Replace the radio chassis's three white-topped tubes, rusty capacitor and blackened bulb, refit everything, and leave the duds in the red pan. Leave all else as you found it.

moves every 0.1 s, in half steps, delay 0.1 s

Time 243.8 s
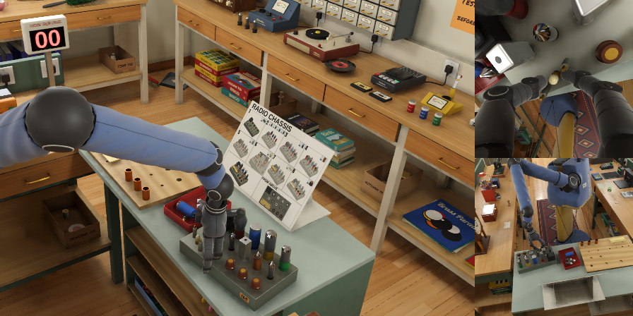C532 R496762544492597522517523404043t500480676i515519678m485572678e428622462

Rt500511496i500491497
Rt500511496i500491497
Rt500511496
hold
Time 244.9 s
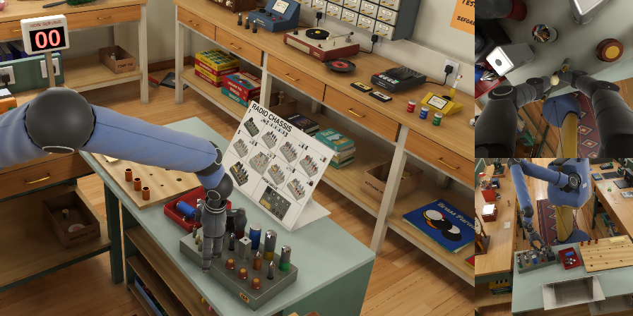C532 R496762545497597523497523403035t500486675i515514676m485572678e426625457

R498504502500592500500e492530465
R500504502500592500500
R500504502500592500500
R502504502500590500500
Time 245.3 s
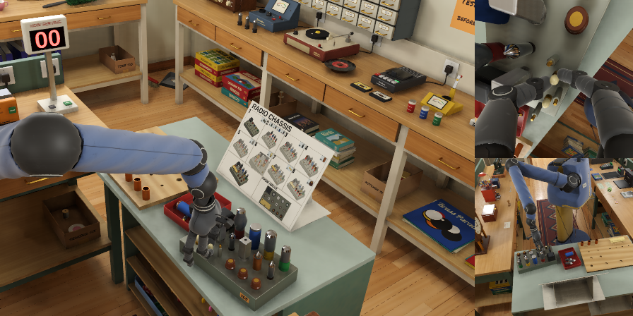C532 R497762546512597520436523427035t500486675i515514676m485572678e424630450

R502504502500588502500e525510518
R502504502500588500500
R502504500500566500500
R500502500500530500500
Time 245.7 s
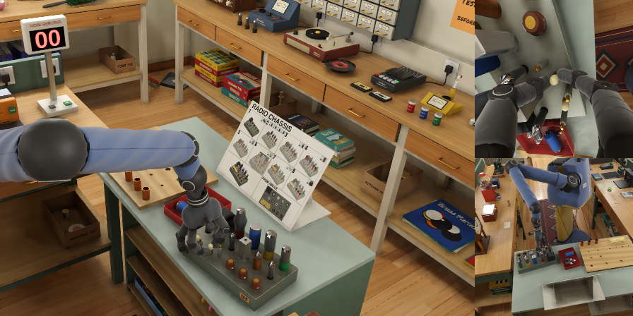C532 R497763546522597509405523480035t500486675i515514676m485572678e428632453

R500504498
hold
Rt500506497i500497499
Rt500494500i500504499
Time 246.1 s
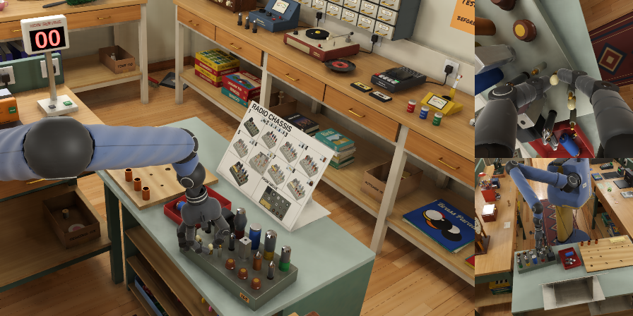C532 R498763546522597507404523487035t500486675i515514676m485572678e429632454

Rt500495499
Rt500495499i500504499
Ri500505501
Rt500498502i500503502
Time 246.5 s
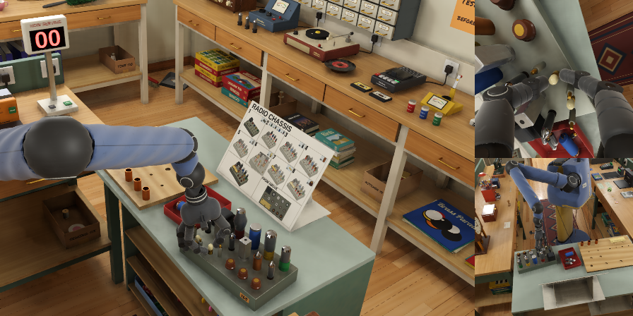C532 R497762546522597507404523486044t500480674i515520676m485572678e428632454

R502504498i500501502
Ri500500501
Ri500500501
Rt500499501
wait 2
R502504498500494500500
R500502496500464500500
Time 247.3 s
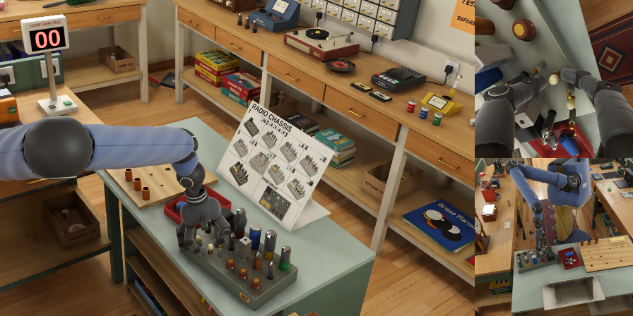C532 R497763546522597508404523485046t500478677i515521678m485572678e428632454

R498498492500432500500
R499498490500418500500
R498500492502414500500e490494495
R500504492502412502500e496492502
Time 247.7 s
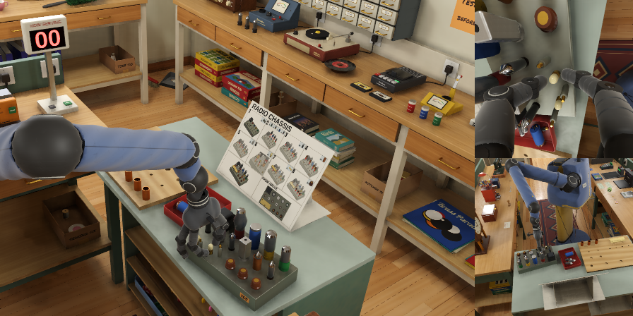C532 R496762546515597518428523435046t500478677i515521678m485572678e424630450

R503504490502410502500e503484516
R502504492500408500500t500500499e512476533
R504502492502408500500
R504504492502408500500
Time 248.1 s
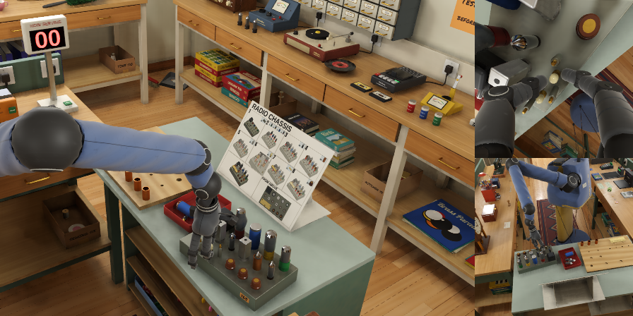C532 R496762544499597523486523404046t500478676i515521678m485572678e425626455

R504504492502428500500
R502504496500466500500t500500501
hold
hold
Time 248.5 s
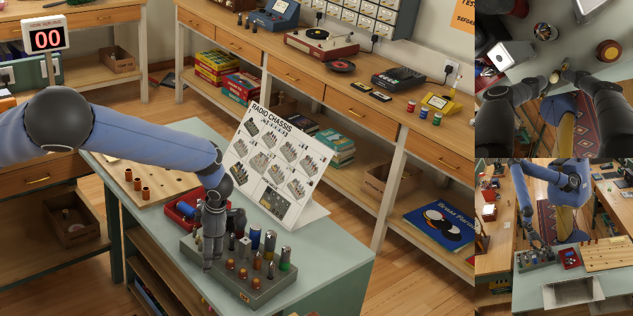C532 R496762544492597522518523404046t500478677i515521678m485572678e427622462

hold
Rt500512496i500491497
hold
Rt500512496i500491497
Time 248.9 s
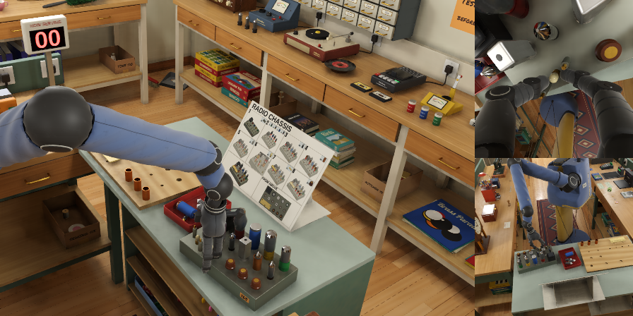C532 R496762544492597522517523404037t500485675i515516676m485572678e427622462

Rt500511495i500491496
Rt500512495
Rt500511495
Ri500492497
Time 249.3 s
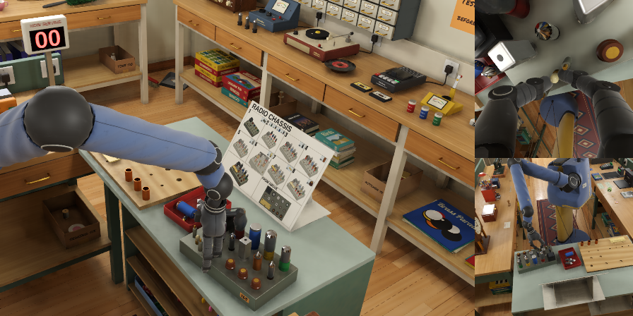C532 R496762544492597522517523404035t500487674i515515676m485572678e427622462

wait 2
R502504498500538500500
R502504500500578500500e487534453
R502502500500592500500
R502502500500594502500
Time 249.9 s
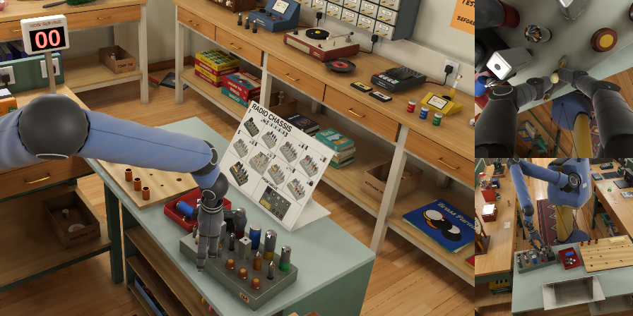C532 R496762545500597523482523404035t500487674i515515676m485572678e425627454

R502502502500594500500
R504502502500592500500e506518492
R504502502500590500500
R504502502500588500500
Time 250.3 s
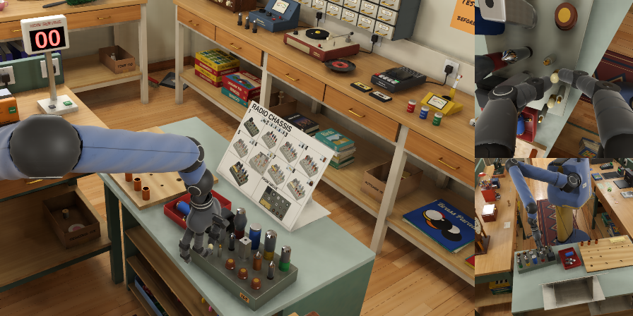C532 R496762546515597518425523438034t500487674i515515676m485572678e425632450

R504502502500588500500
R504502500500566500500
R502502498500530500500
R500502496500508500500
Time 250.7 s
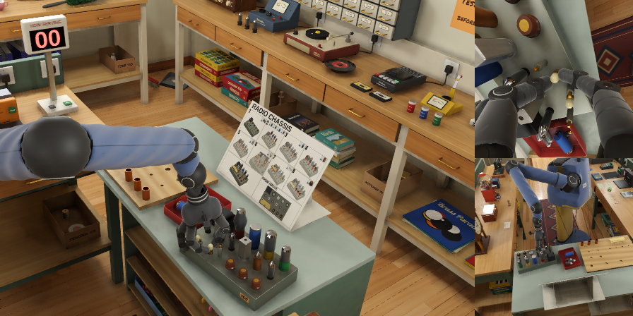C532 R497762547521597508404522485034t500487674i515516676m485572678e428632454

hold
Rt500506497i500497499
Rt500495499i500504499
Rt500496498
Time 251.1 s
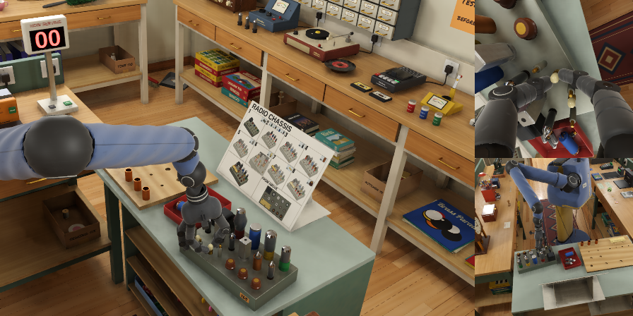C532 R497762547522597508404522486035t500486674i515516676m485572678e428632454

Rt500496498i500504499
Rt500494499i500505500
Rt500495501i500503501
Rt500498503i500501502
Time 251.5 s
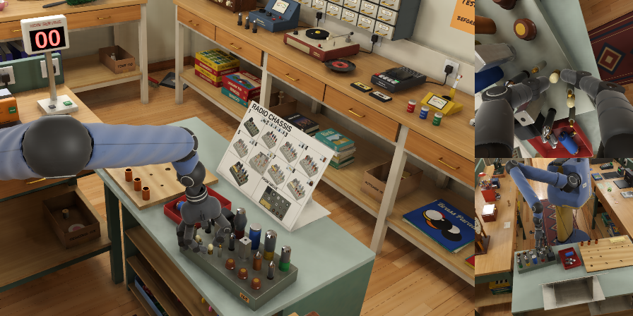C532 R497762546522597508404523486045t500480673i515521675m485572678e428631454

Ri500498501
Rt500500502i500498501
Ri500499501
Rt500500501
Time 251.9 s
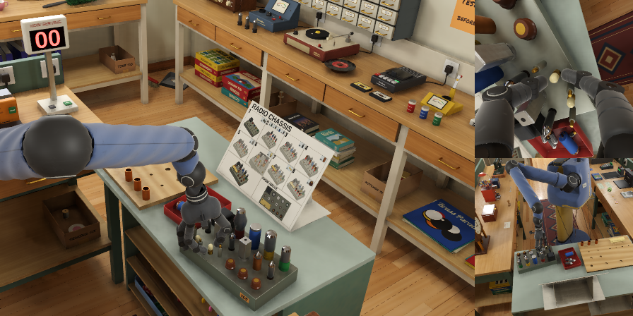C532 R497762547522597508404523486046t500478676i515521678m485572678e428631454

Rt500500501i500500501
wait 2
R500504496500478500500e500502498
R498504492500442500500
R499502490500418500500
R501502490502412498500
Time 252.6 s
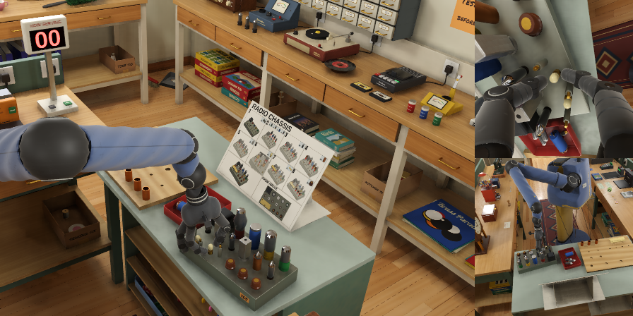C532 R497762546519597513411523459046t500478677i515521678m485572678e425631451

R503504490502412500500e494492500
R503504490502410500500e501488512
R502504492502410500500e508480527
R502504492500410500500e518472541
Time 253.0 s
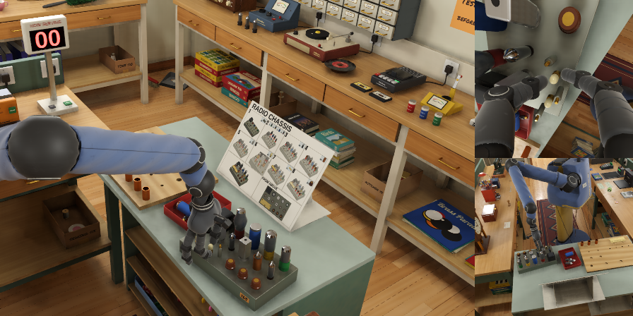C532 R496762545507597523457523413046t500478677i515521678m485572678e424628452

R502502492500408500500e525466556
R504502492502420500500
R504504494502454500500
hold
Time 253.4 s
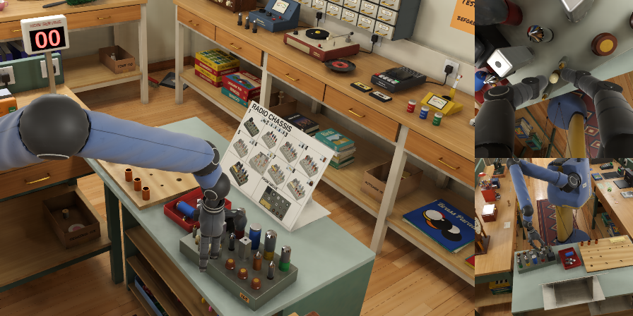C532 R496762544493597523515524404046t500478677i515521678m485572678e427623460

hold
hold
Rt500508499i500492498
Rt500512496i500491497
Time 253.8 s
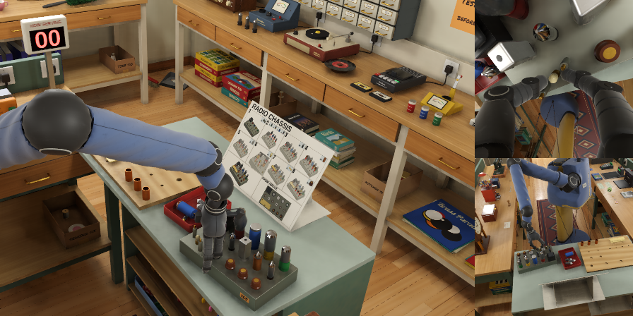C532 R496761543492597523517524404045t500479677i515520678m485572678e427623460

Rt500512496i500491497
Rt500513494i500491497
Rt500513494i500491497
hold
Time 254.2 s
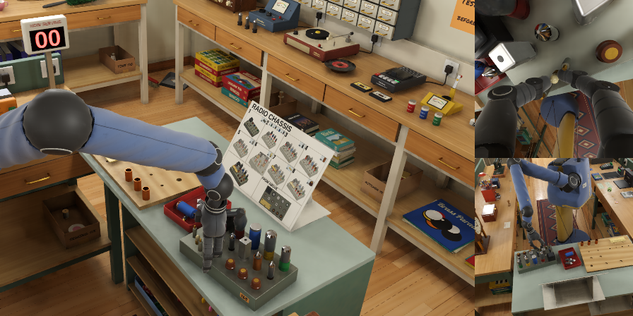C532 R496762544492597523517524404035t500486675i515514676m485572678e427623461

hold
hold
hold
R500504496500538500500
R500502500500578500500
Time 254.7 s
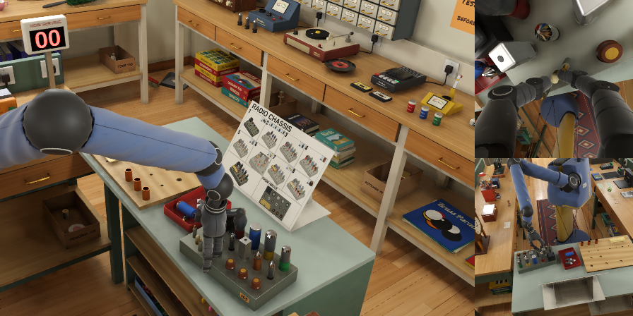C532 R496762544495597523507524403035t500486675i515514676m485572678e426624458

R500502500500592500500e487532457
R500504500500590500500
R500504502500590500500
R502504502500590500500e508516496
